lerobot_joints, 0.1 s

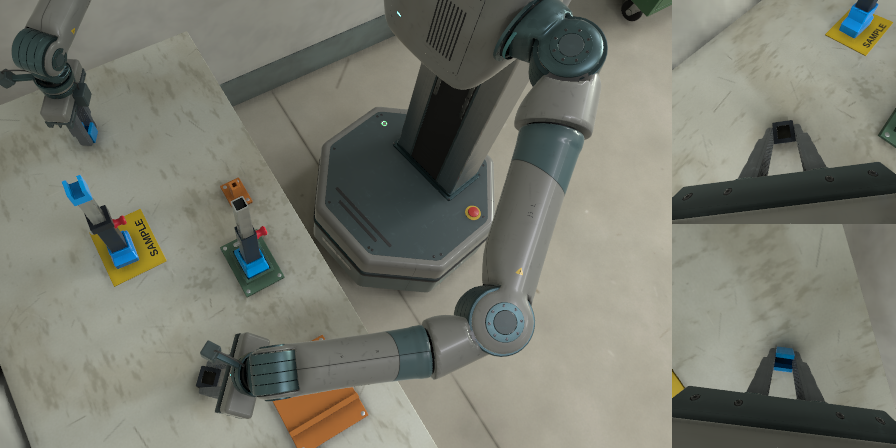R joints 84 44 -97 75 -92 78 -107, 703 -376 778, 0 0 -100, -67 -74 0, 30. L joints 69 35 -71 70 82 -62 -22, 803 207 780, 31 -39 -87, -78 -62 0, 38. Torso joints 630. Base. Camera 792 447 1914, -29 -27 -92, -76 65 6
{"right_j1.pos": 84.1, "right_j2.pos": 44.3, "right_j3.pos": -96.7, "right_j4.pos": 74.6, "right_j5.pos": -91.6, "right_j6.pos": 78.2, "right_j7.pos": -106.8, "right_grip.pos": 23, "left_j1.pos": 68.5, "left_j2.pos": 34.9, "left_j3.pos": -70.9, "left_j4.pos": 69.8, "left_j5.pos": 82.3, "left_j6.pos": -61.8, "left_j7.pos": -22.4, "left_grip.pos": 29, "t1.pos": 630.1, "forward.pos": 0.0, "left.pos": 0.0, "turn_left.pos": 0.0}

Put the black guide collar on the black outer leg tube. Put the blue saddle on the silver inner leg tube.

{"right_j1.pos": 85.4, "right_j2.pos": 44.6, "right_j3.pos": -96.4, "right_j4.pos": 75.7, "right_j5.pos": -91.2, "right_j6.pos": 79.6, "right_j7.pos": -106.1, "right_grip.pos": 0, "left_j1.pos": 69.5, "left_j2.pos": 35.7, "left_j3.pos": -70.5, "left_j4.pos": 71.4, "left_j5.pos": 82.4, "left_j6.pos": -62.9, "left_j7.pos": -21.8, "left_grip.pos": 21, "t1.pos": 630.2, "forward.pos": 0.0, "left.pos": 0.0, "turn_left.pos": 0.0}
